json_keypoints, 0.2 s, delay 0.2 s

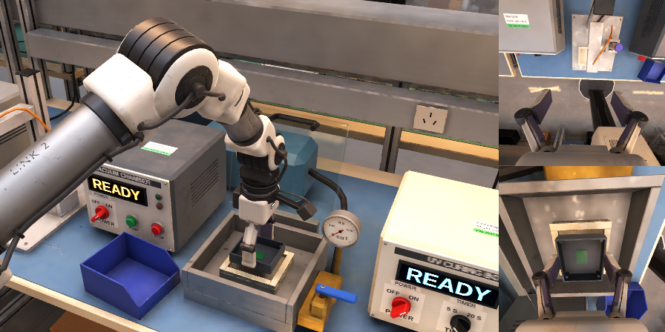R 600 -421 938, 0 0 -100, -100 0 0, 72. L 564 247 1254, 0 0 -100, 0 -100 0, 96. Camera -125 -727 1586, 79 35 -51, 42 -91 1
{"right": {"points": [599.6, -420.7, 1058.2, 645.7, -420.9, 938.3, 553.9, -420.7, 938.1]}, "left": {"points": [564.6, 247.2, 1374.3, 564.2, 189.3, 1254.2, 564.2, 305.3, 1254.3]}}

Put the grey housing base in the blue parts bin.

{"right": {"points": [600.9, -419.9, 1102.5, 642.0, -420.0, 982.5, 559.8, -420.0, 982.6]}, "left": {"points": [563.8, 247.6, 1374.5, 563.4, 189.8, 1254.5, 563.5, 305.8, 1254.6]}}
